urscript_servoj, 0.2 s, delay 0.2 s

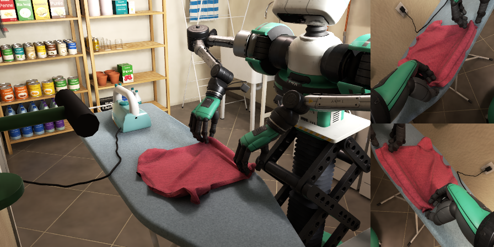R joints 111 63 -115 142 48 -59 70, 390 -111 906, 0 0 -100, 93 37 0, 21, tips 15 28 125, 21 64 125, 4 64 125, -12 64 121, -28 66 109. L joints 110 67 -114 140 54 -53 55, 392 116 905, -1 0 -100, -87 50 1, 21, tips 15 -28 125, 21 -65 125, 4 -65 125, -12 -64 122, -28 -66 110. Torso joints 237. Base. Camera 963 750 1388, -45 -80 -38, -87 50 -2
servoj([1.9317, 1.1019, -2.0104, 2.4697, 0.8342, -1.0379, 1.2161]) # right
rq_move(199) # right
set_thumb([0.015, 0.028, 0.125]) # right
set_index([0.021, 0.064, 0.125]) # right
set_middle([0.004, 0.064, 0.125]) # right
set_ring([-0.012, 0.064, 0.121]) # right
set_little([-0.028, 0.066, 0.109]) # right
servoj([1.9150, 1.1646, -1.9892, 2.4362, 0.9359, -0.9289, 0.9667]) # left
rq_move(198) # left
set_thumb([0.015, -0.028, 0.125]) # left
set_index([0.021, -0.065, 0.125]) # left
set_middle([0.004, -0.065, 0.125]) # left
set_ring([-0.012, -0.064, 0.122]) # left
set_little([-0.028, -0.066, 0.110]) # left
set_torso([0.237])
set_base([0.000, 0.000, 0.0000])

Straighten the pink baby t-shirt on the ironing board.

servoj([1.9313, 1.1019, -2.0105, 2.4701, 0.8330, -1.0378, 1.2175]) # right
rq_move(186) # right
set_thumb([0.015, 0.026, 0.124]) # right
set_index([0.021, 0.067, 0.125]) # right
set_middle([0.004, 0.067, 0.125]) # right
set_ring([-0.012, 0.068, 0.122]) # right
set_little([-0.028, 0.069, 0.109]) # right
servoj([1.9143, 1.1681, -1.9901, 2.4364, 0.9352, -0.9272, 0.9639]) # left
rq_move(187) # left
set_thumb([0.015, -0.026, 0.124]) # left
set_index([0.021, -0.067, 0.125]) # left
set_middle([0.004, -0.068, 0.125]) # left
set_ring([-0.012, -0.068, 0.122]) # left
set_little([-0.028, -0.070, 0.110]) # left
set_base([0.000, 0.000, 0.0002])
